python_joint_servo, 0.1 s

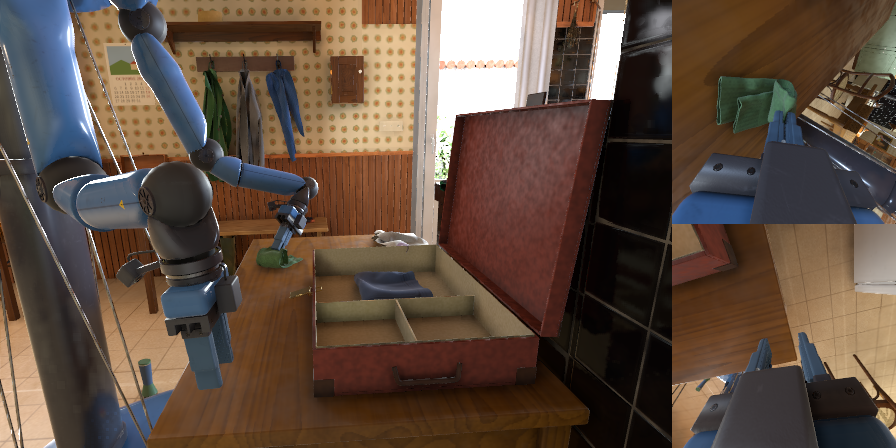R joints 41 2 96 3 -95 -37, 382 -461 99, 9 -1 -100, -5 -100 0, 40. L joints 14 14 61 31 -110 -46, 398 185 53, -40 -60 -69, -38 -58 72, 6. Torso joints 746. Base. Camera 518 -887 388, 5 97 -24, 100 -6 -2
right.servo_j([0.715, 0.043, 1.683, 0.057, -1.653, -0.654])
right.gripper.move(0.040)
left.servo_j([0.245, 0.244, 1.061, 0.535, -1.912, -0.811])
left.gripper.move(0.006)
torso.move(0.746)
base.move(0.000, 0.000, 0.000)

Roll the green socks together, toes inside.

right.servo_j([0.715, 0.043, 1.682, 0.056, -1.653, -0.654])
left.servo_j([0.271, 0.342, 0.860, 0.537, -1.895, -0.889])
left.gripper.move(0.000)
